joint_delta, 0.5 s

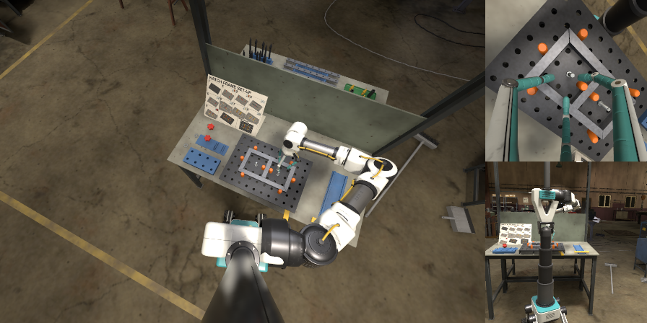R joints 77 48 -102 110 90 -77 -23, 442 -195 951, -27 5 -96, 10 99 3, 55, tips 0 -34 200, 29 17 200, -30 17 200. Torso joints 542. Base. Camera 31 -2 2040, 36 4 -93, 11 -99 0

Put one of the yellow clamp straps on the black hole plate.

R499670465609414509243506t500497500i503502500m498501500 B500500500
